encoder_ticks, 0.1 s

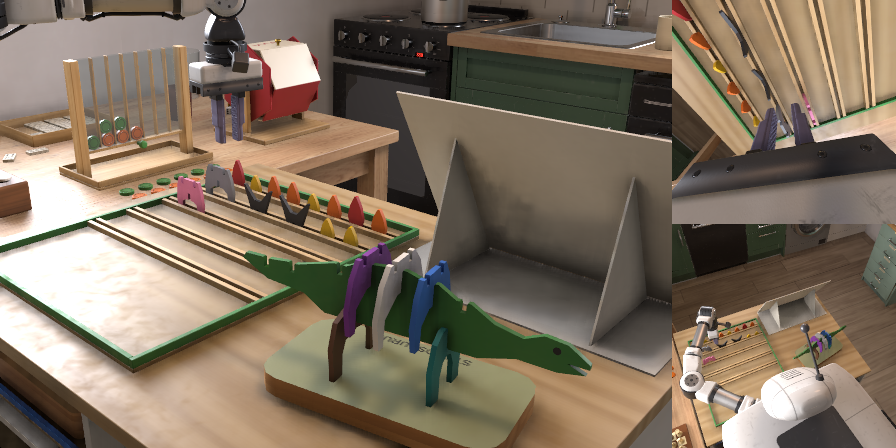R joints -46 95 92 82 84 89 70, 823 51 155, -1 0 -100, -96 28 1, 21. Torso joints 649. Base. Camera -56 -838 487, 74 56 -37, 60 -80 0
1522,3132,3093,2985,3005,3063,2848,21,649,0,0,2048

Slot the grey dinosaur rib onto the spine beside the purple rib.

1518,3116,3110,2897,3018,3051,2872,21,649,0,0,2048
